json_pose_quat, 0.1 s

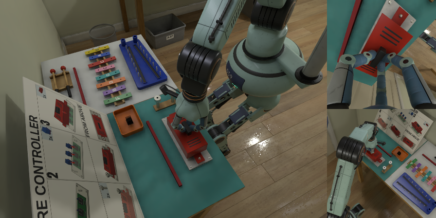R 396 266 879, 0 0 -100, -99 -14 0, 8, tips 0 -20 146, 5 4 145, -8 4 144. Camera 573 555 1420, -19 -56 -81, -94 33 -1
{"arm": {"position": [0.396, 0.266, 0.879], "rotation": [0.001, -0.754, 0.656, -0.001], "gripper": 0.008, "thumb": [0.000, -0.020, 0.146], "index": [0.005, 0.004, 0.145], "middle": [-0.008, 0.004, 0.144]}}

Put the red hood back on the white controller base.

{"arm": {"position": [0.396, 0.266, 0.875], "gripper": 0.000, "thumb": [0.000, -0.002, 0.138], "index": [0.000, -0.010, 0.138], "middle": [-0.006, -0.007, 0.140]}}
